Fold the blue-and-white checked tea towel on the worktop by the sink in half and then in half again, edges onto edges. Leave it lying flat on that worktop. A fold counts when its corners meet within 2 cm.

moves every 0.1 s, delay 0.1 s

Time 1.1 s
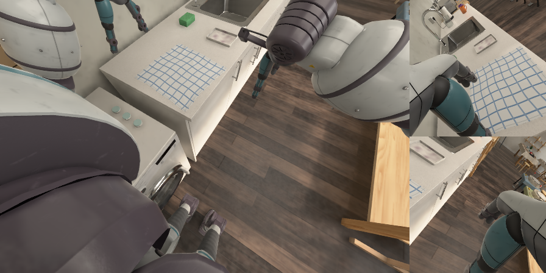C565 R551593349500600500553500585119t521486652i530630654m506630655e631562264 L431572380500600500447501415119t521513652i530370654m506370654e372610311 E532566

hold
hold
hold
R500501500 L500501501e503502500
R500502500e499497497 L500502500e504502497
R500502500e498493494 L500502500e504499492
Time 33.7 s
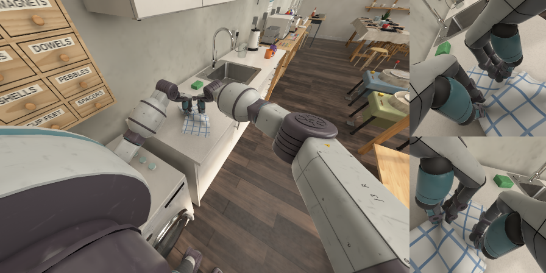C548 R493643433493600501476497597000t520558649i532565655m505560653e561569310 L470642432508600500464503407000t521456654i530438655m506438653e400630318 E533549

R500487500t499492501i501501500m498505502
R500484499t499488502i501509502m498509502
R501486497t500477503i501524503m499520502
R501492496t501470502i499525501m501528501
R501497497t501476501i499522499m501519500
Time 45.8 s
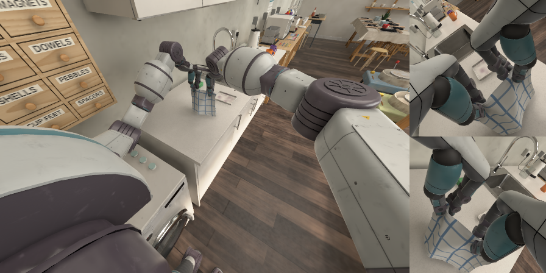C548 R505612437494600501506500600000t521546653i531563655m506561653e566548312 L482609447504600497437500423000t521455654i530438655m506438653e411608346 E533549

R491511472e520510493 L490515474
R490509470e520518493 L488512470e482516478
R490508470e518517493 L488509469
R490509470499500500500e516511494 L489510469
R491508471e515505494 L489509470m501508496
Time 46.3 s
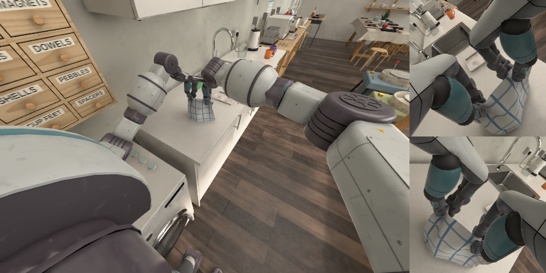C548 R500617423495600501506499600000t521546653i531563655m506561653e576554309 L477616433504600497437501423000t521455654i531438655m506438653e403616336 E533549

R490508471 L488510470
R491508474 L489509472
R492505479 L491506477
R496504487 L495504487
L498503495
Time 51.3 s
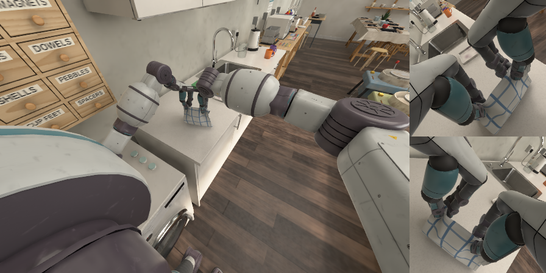C548 R495621410495600500506500600000t521546653i531563655m506561653e583556306 L472620419504600497437500423000t521455654i531438655m506438653e393622324 E533549

R492513478e506523494 L493513477
R491514476e506530492 L492514475
R491516475e505525493 L491516474
R491515476 L492517475
R491517476 L492517476
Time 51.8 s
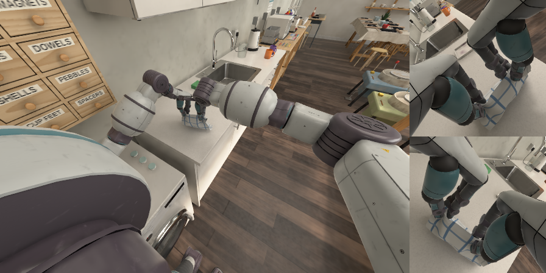C548 R492627400494600501506500600000t521546653i531563655m506561653e586565303 L468626409504600497437500423000t521455654i531438655m506438653e388626313 E533549

R491518476 L491518476e492511473
R491518477 L491517476
R492519476e501523493 L492519476
R492519477e500533489 L491519477
R492519478e499530490 L492520478
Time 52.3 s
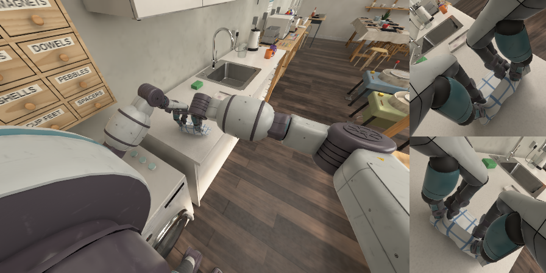C548 R487636388495600501506500600000t521546653i531563655m506561653e587572301 L464635396504600497437501423000t521455654i531438655m506438653e383631299 E533549

R493520479 L492521478
R492519479 L492520479
R493517481 L493517481499500500500
R494512484 L494512484i498523489
R497506490t503525490i498484493m500497498 L496506490t503473489i498514493m501503497
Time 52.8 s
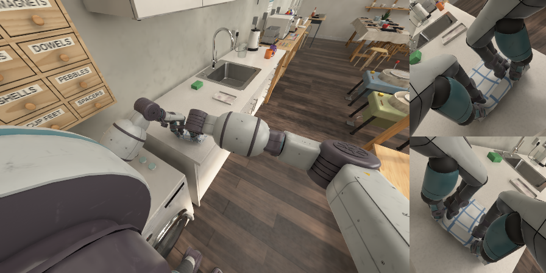C548 R483645377495600501506500600000t521546653i531563655m506561653e587583297 L460644386504600497437500423000t521455654i531438655m506438653e380635284 E533549

R498503494t501514496i499496497m500501500 L498503495t501485496i499504498m500500499
R499500497t500501500i500509501m500509502 L499500498t500498499i501492501m500493501
R498500496t500502500i500503499m500505501 L498501496t501498500i501497499m500496501
R497500492t500497501i500505499m500508501 L497500493t501503500i501494499m500493501
R496500488t500493500i500506499m500507500 L496499490t501508500i500492498m500492500
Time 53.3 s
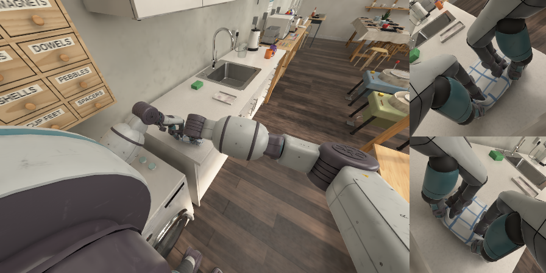C548 R482647374495600500506500600001t521548653i530569655m506568654e588584296 L459646382504600497437500423000t521452653i530431656m506432654e378635280 E533549

R495499485t500490500i500510500m500509500 L496499487t500511500i500489499m500490500
R494498484t500490500i500509500m500508500 L495499485t500510500i500491500m500491500
R494496484t500494500 L495496486t500506500i500495501m500495500e498501487
R494492485t501500500i500499500m500501500e500502499 L495492488t500501500i500500501m500499500
R496484490t500499500i500501500m500502500 L497484491t500503500i500498500m500497500
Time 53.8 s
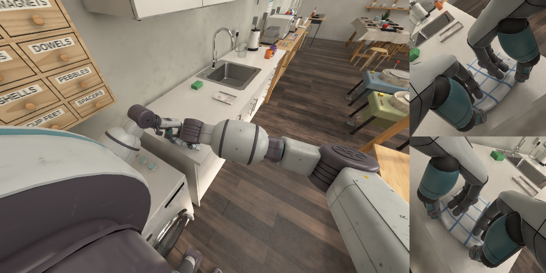C548 R479646367494600501506500600023t521536653i530580654m506579654e588585296 L456645376504600497437500423024t521464653i530420654m506420654e377635274 E533549

R499477494t500495500i500505500m500505500 L498477495t500506500i500495500m500494500
R504472497t500491500i500509500m500509500 L499474500t500509500i500491500m500490500
R509473496t500489500i500511500m500510500 L499477502t500511500i500489500m500489500
R517471494t500489500i500511500m500511500 L498476504t500511500i500489500m500489500
R522466492t500489500i500511500m500511500 L496472505t500512500i500489500m500489500
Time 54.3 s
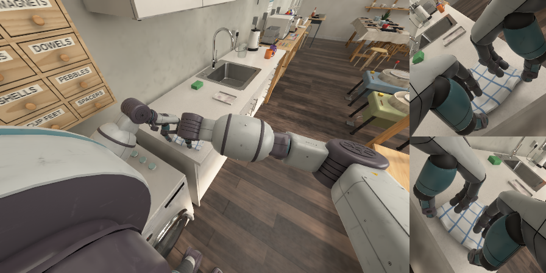C548 R480635363495600501506500600038t521529653i530587654m506588654e591580296 L455635374504600497437500423041t521473653i530411655m506411654e375633277 E533549

R527466490t500488500i500511500m500511500e526483491 L495469507t500510500i500490500m500491500
R531467489m500508500e528484488 L494468509m500494500
R532473489e529486486 L493472510
R530477490e526486485 L493476511
R525486491 L493482510
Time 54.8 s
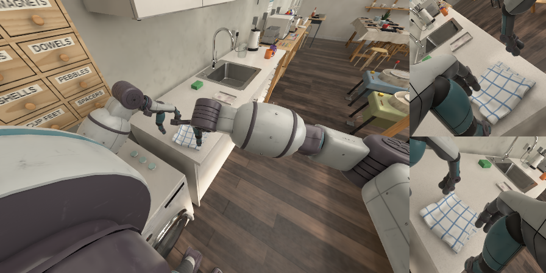C548 R494619358494600501506499600067t521514653i530602654m506602654e604571291 L453620377504600497437500423067t521486653i530398654m506398654e372627287 E533549

R519490493 L494486508
R510496496 L496494504
hold
R500499501
hold
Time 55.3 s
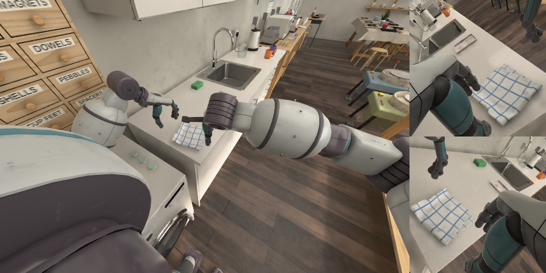C548 R502614355494600500506500600068t521514653i530602654m506602654e611569287 L450614381504600497437500423068t521486653i530398654m506398654e371624292 E533549

hold
hold
R497507511499502500500 L498500501500498500500
R494515523497504500500 L495500503500496500500
R491523535494506499500 L492501506500494500500
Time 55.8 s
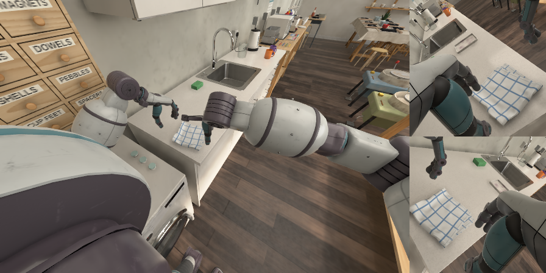C548 R501616358494600499507501600068t521514653i530602654m506602654e610569288 L450614381504600497438500422068t521486653i530398654m506398654e371624293 E533549

R490526541493506499500 L491501507500493500500
R489529545493507500500 L491500506500493500500
R489530545494507500500e463513519 L491500505500492500500
R489529545494508500500 L491500505501492500500
R489529545494508500500 L491500506501492500500
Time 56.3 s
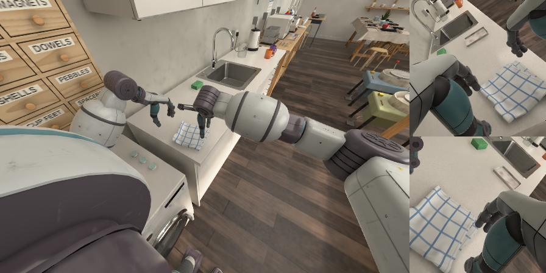C548 R496630378495599487519514597068t521514653i530602654m506602654e594573297 L445614384504600497448500414068t521486653i530398654m506398654e371625291 E533549

R489526543495507500500 L492499506500493500500
R490525537495506500500 L493500505500494500500
R493520529497505500500 L494501504500495500500
R495514521498504500500 L496500502500496500500
R498506512
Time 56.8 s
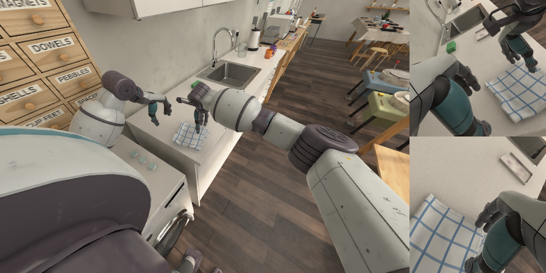C548 R492642396493597477529524592068t521514653i530602654m506602654e574576305 L442614386505600498458500409068t521486653i530398654m506398654e372626290 E533549

hold
hold
hold
R500502500
R499507500
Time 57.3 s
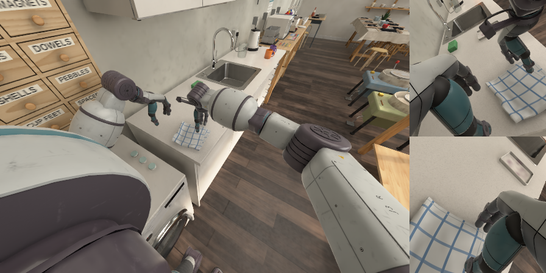C548 R491643399492597477530524592068t521514653i530602654m506602654e571576306 L442614386505600498459500409068t521486653i530398654m506398654e372626290 E533549

R499510500
hold
R500502500
hold
hold
R500501500
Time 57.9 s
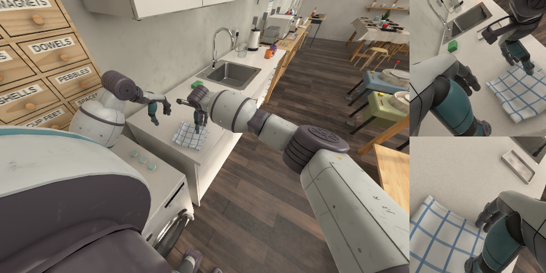C548 R491645399492597477530524592068t521514653i530602654m506602654e570577306 L442614386505600498459500409068t521486653i530398654m506398654e372626290 E533549

R500501500
hold
R501501499
R503501498
R506501497500501500500
R507500497500502500500
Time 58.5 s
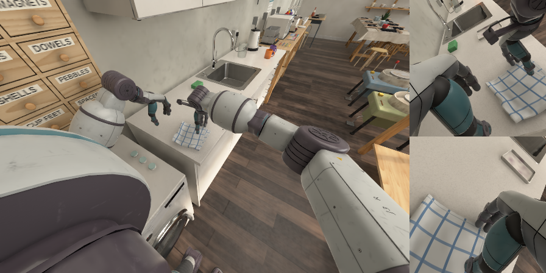C548 R492646398492597477530524592068t521514653i530602654m506602654e571577306 L442614386505600498459500409068t521486653i530398654m506398654e372626290 E533549

R508500496500503500500
R508501496500503500500
R508501496500503499500
R507501496
R506500496500502500500
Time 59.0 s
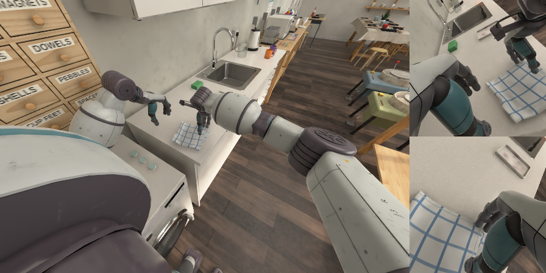C548 R495646396491597478535524591068t521514653i530602654m506602654e575578304 L442614386505600498459500409068t521486653i530398654m506398654e372626290 E533549

R504501497
hold
hold
L499500500
hold
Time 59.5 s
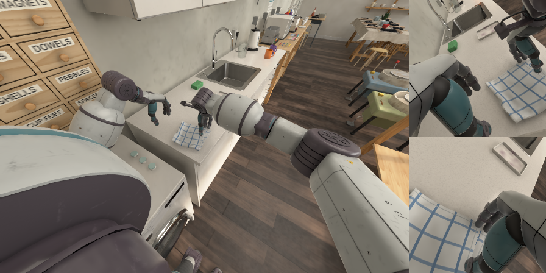C548 R497646395491597478536524590068t521514653i530602654m506602654e576578303 L442614386505600498459500409068t521486653i530398654m506398654e372626290 E533549

R498500501 L500500500
R496500502499499500500
R494500503
R494500503500499500500
R494500502500499500500
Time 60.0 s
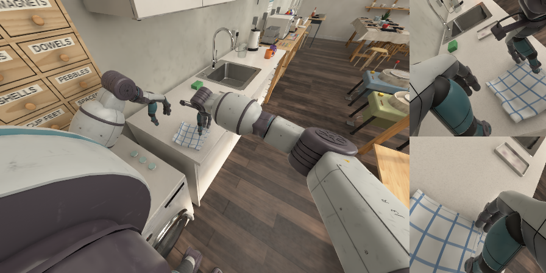C548 R495646396491597477536524590068t521514653i530602654m506602654e575578304 L441614386505600498459500409068t521486653i530398654m506398654e372626290 E533549

R494500502500498500500
R494500503
R495500503500499500500
R495500503500499500500
R495501502
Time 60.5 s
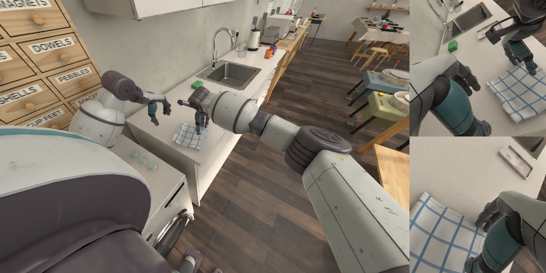C548 R493646397492597477533525591068t521514653i530602654m506602654e572577305 L441614386505600498459500409068t521486653i530398654m506398654e372626290 E533549

R496502501500499500500
hold
R500502500
R500502500
R500503500
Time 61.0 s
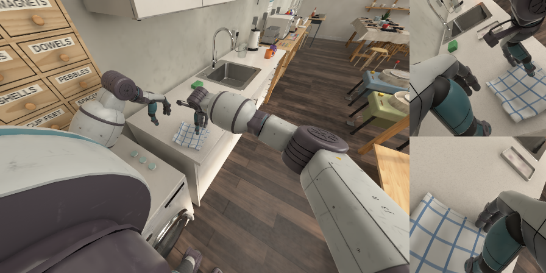C548 R491647398492597477532525591068t521514653i530602654m506602654e570577306 L441614386505600498459500409068t521486653i530398654m506398654e372626290 E533549

R500502500
R500503500
R500503500
R500503500
R500500500
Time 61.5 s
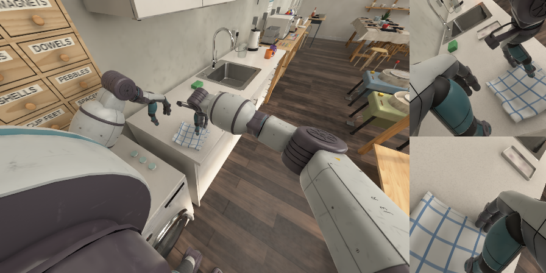C548 R491648398492597477532524591068t521514653i530602654m506602654e570578306 L441614386505600498459500409068t521486653i530398654m506398654e372626290 E533549

hold
Ri500501500
hold
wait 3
R501501500
R503501499
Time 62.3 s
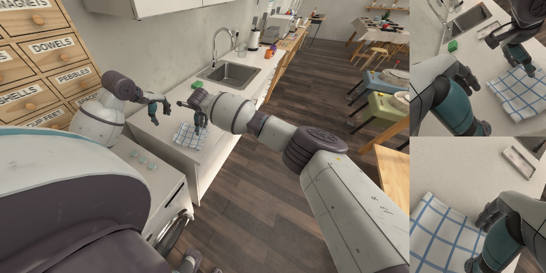C548 R491648398492597477532524591068t521513653i530602654m506602654e570578306 L441614386505600498459500409068t521486653i530398654m506398654e372626290 E533549

R505501498500501500500i499501501
R506501498
R506501498500502500500m500501500
R507502497i500501500
R507502497499502500500
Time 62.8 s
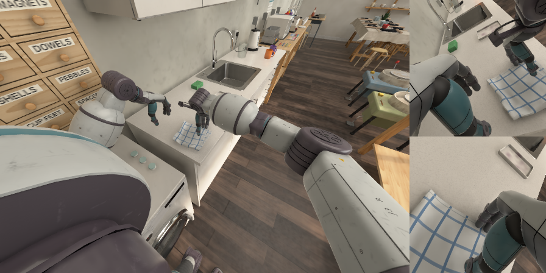C548 R494648397492597478534524591069t521513653i529602655m506602654e572578305 L441614386505600498459500409068t521486653i530398654m506398654e372626290 E533549

R507501497
R507501497499502500500
R507501497
R506502498499502500500i500501499m500501501
R504502499
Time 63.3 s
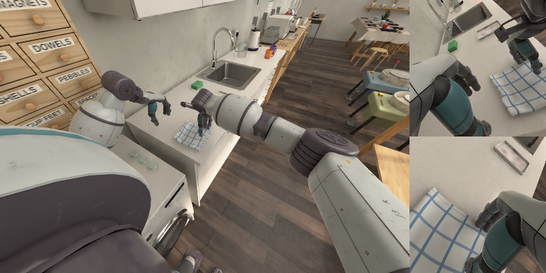C548 R497648395491597477536524590069t521513653i530602655m506603654e576578304 L441614386505600498459500409068t521486653i530398654m506398654e372626290 E533549

hold
hold
R501501500500500500500
hold
Ri500499500m499501500
R501500500
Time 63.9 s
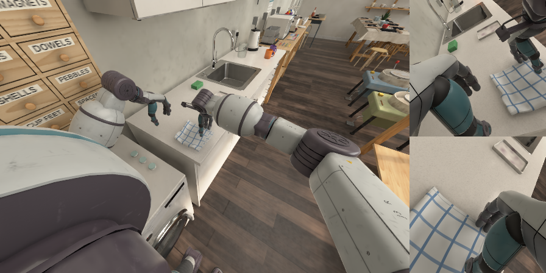C548 R497648395491597478537524590069t521513653i530603654m506602655e576578304 L441614386505600498459500409068t521486653i530398654m506398654e372626290 E533549

R501492500
R500485498500501500500t500498500i500501501m500503500
R500484490502504498500t500495500i500505501m500506500
R500491480505508495500t500492500i500508500m501508500
R500496473507512493500
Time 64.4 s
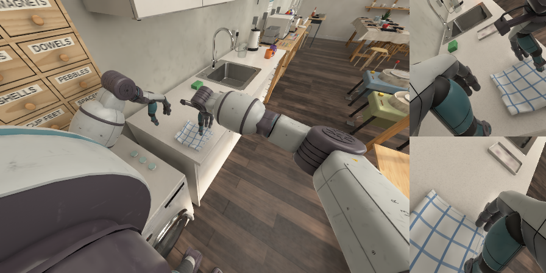C548 R498643392492598480541522589075t521511653i530606655m505607655e578576304 L441614386505600498459500409068t521486653i530398654m506398654e372626290 E533549

R499499471507513493500e504505497
R500500472507513493500
R500501476506511493500
R500500482505509494500
R500500486503506496500
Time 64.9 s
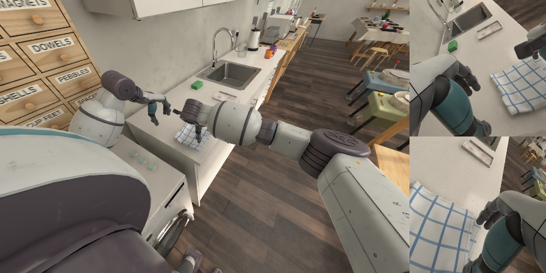C548 R498643380500600494560505580085t521506653i530611654m506611655e580577302 L441614386505600498459500409068t521486653i530398654m506398654e371626290 E533549

R500501492501503498500
hold
hold
R500500500
R500501500
R500506499
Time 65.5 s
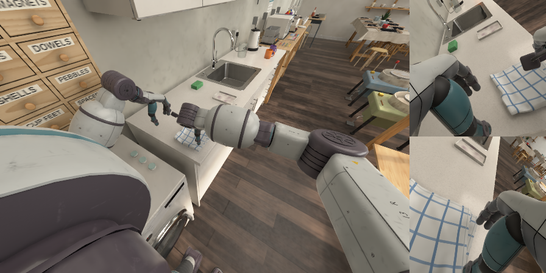C548 R498643377503600495563502577085t521506653i530611654m506611655e580577302 L441614386505600498459500409068t521486653i530398654m506398654e372626290 E533549

R501512499
R502516499
R503515500
R502510500
hold
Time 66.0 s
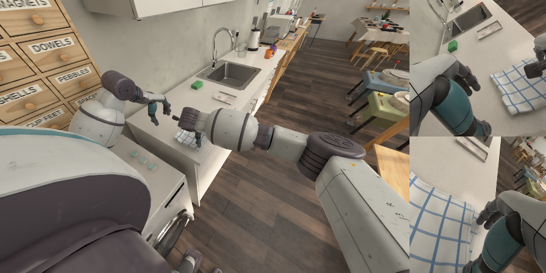C548 R499648377503600495563502577085t521506653i530611654m506611655e580580302 L441614386505600498459500409068t521486653i530398654m506398654e372626290 E533549

hold
hold
R500501500
R500502500
R500502500
R500502500
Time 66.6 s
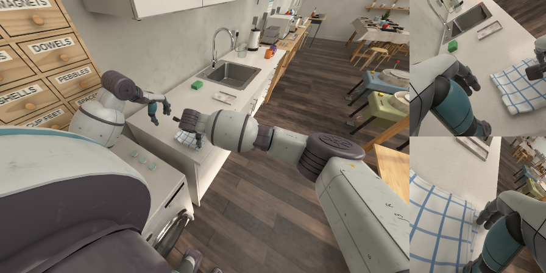C548 R499650377503600495563502577085t521506653i530611654m506611655e580580301 L441614386505600498459500409068t521486653i530398654m506398654e372626290 E533549

R500502500
hold
R500502500
hold
R500502500
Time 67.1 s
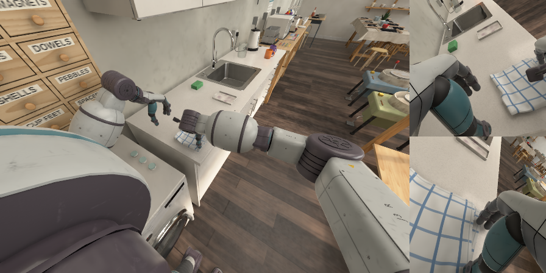C548 R499650377503600495563502577085t521505653i530611654m506611655e580580301 L441614386505600498459500409068t521486653i530398654m506398654e372626290 E533549

R500502500
R500503500t501500500
R500500500
hold
hold
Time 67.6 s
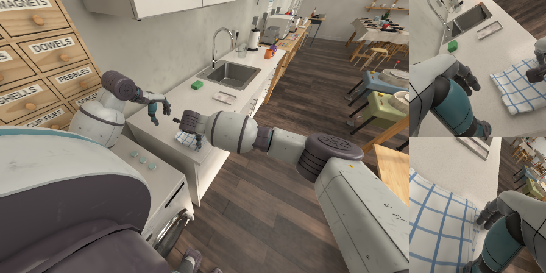C548 R499651377503600496563502577085t521505653i530611654m506611655e580581302 L441614386505600498459500409068t521486653i530398654m506398654e372626291 E533549

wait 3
Ri501500501
R500501500t500498500i501502501m500501500
Rt500496500i501503501m500502500
Ri500503500
Rt500494500i500505500m500504500
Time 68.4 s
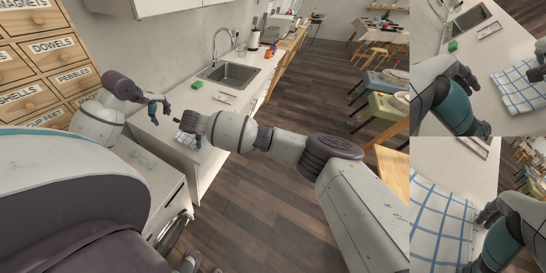C548 R499651377503600496563502577089t521503653i530612655m506612655e580580301 L441614386505600498459500409068t521486653i530398654m506398654e372626290 E533549

Rt500495499i500505499
Rt500493499i500508499m500505500
Ri500507499
R500501500t501494500i500508499m500504500
Rt500498500i499505499
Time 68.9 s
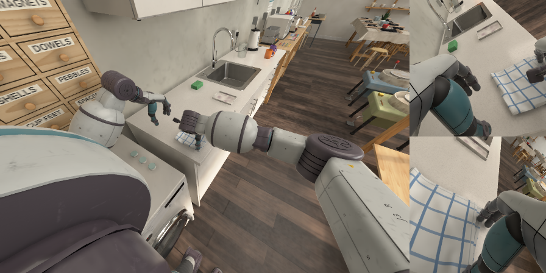C548 R499651377503600496563502577104t521495653i530621654m506618655e580581301 L441614386505600498459500409068t521486653i530398654m506398654e372626290 E533549

Rt500501501
Rt500501501i499503500m500503500
Rt500500501
Rt500499500i500501500
hold
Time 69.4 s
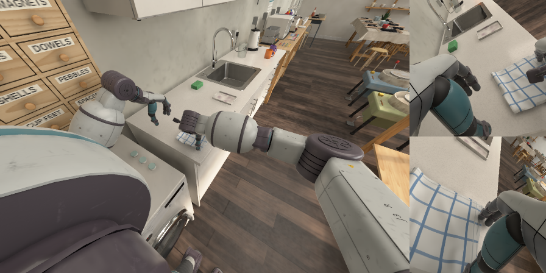C548 R499651377503600495563502577111t521493654i529627654m506622655e580581301 L441614386505600498459500409068t521486653i530398654m506398654e372626290 E533549

Ri501499501
Ri501498501
Ri501497501
R500500501i500497500
R501493503i500497500
R503486506500499499500t500498500i499500500m500503500
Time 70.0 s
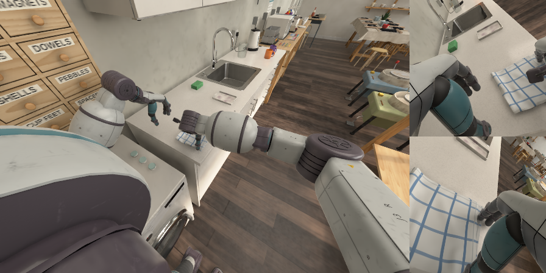C548 R499651377503600496563502577110t521493653i530624655m506622655e580581301 L441614386505600498459500409068t521486653i530398654m506398654e372626290 E533549

R508486512500497498500t500495499i500504500m500506500
R512494517499496498500
R513503518500497498500i500503500e502498500
R510509514e500511496
R505510507e500513496
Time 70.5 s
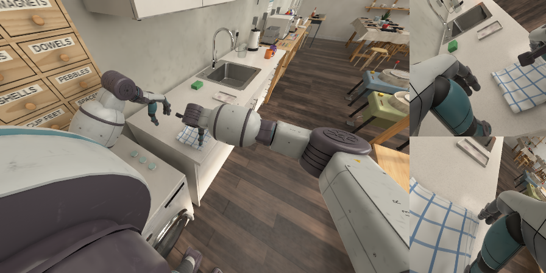C548 R504647383506600495560500580119t521489652i530628654m506628655e580576303 L441614386505600498459500409068t521486653i530398654m506398654e372626290 E533549

R502504502500500500500e500506498
R500500500
hold
hold
hold
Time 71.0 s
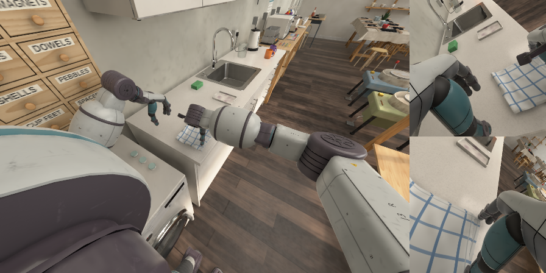C548 R505649385506600495560500580119t521488652i530627655m506628655e580579302 L441614386505600498459500409068t521486653i530398654m506398654e372626290 E533549

hold
R499502500500500501500
R499503499
R499503499
R500502500
R500502500499500500500
